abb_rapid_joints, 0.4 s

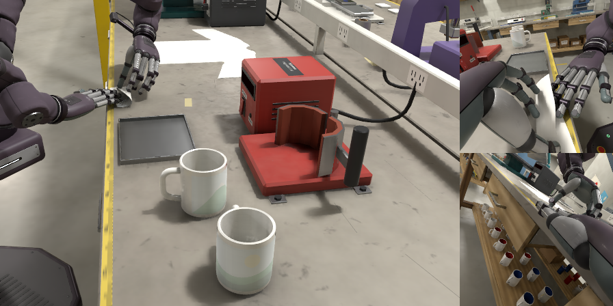R joints -16 53 44 129 -17 -14 -34, 254 300 822, -15 42 -90, -7 90 43, 32, tips 61 118 83, 27 159 110, 4 171 116, -19 161 111, -41 136 96. L joints -40 -31 -82 112 13 72 -72, 275 439 907, -6 -55 -83, -86 45 -24, 62, tips 16 7 140, 21 -91 141, 4 -50 141, -12 -92 136, -28 -94 121. Torso joints 423. Camera 1119 -381 1366, -45 74 -50, 84 54 3
T_ROB_R: MoveAbsJ [-16.0,52.6,44.3,128.9,-17.3,-14.5,-34.2], vmax, fine, tool0;
T_ROB_R: g_MoveTo 31.9;
T_ROB_R: Set_thumb [61.2,118.1,82.9];
T_ROB_R: Set_index [27.0,159.3,110.0];
T_ROB_R: Set_middle [3.9,170.7,116.2];
T_ROB_R: Set_ring [-18.6,161.5,110.8];
T_ROB_R: Set_little [-41.2,135.7,95.9];
T_ROB_L: MoveAbsJ [-39.9,-31.0,-81.8,111.6,12.9,71.6,-71.9], vmax, fine, tool0;
T_ROB_L: g_MoveTo 62.5;
T_ROB_L: Set_thumb [16.3,7.0,139.9];
T_ROB_L: Set_index [20.8,-91.3,140.6];
T_ROB_L: Set_middle [3.9,-49.6,140.7];
T_ROB_L: Set_ring [-12.0,-92.0,135.8];
T_ROB_L: Set_little [-27.8,-94.4,121.1];
Set_torso [423.2];

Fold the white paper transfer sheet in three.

T_ROB_R: MoveAbsJ [-16.0,53.2,43.9,128.8,-17.5,-14.8,-34.5], vmax, fine, tool0;
T_ROB_R: g_MoveTo 32.4;
T_ROB_R: Set_index [26.9,158.8,110.3];
T_ROB_R: Set_middle [3.8,171.3,115.7];
T_ROB_R: Set_ring [-18.6,161.3,111.0];
T_ROB_L: MoveAbsJ [-39.9,-31.3,-81.9,111.7,12.9,71.4,-72.1], vmax, fine, tool0;
T_ROB_L: g_MoveTo 63.3;
T_ROB_L: Set_thumb [15.2,7.3,139.9];
T_ROB_L: Set_index [20.8,-91.5,140.6];
T_ROB_L: Set_middle [3.9,-49.9,140.5];
T_ROB_L: Set_ring [-12.1,-92.1,135.9];
T_ROB_L: Set_little [-27.7,-94.5,121.1];
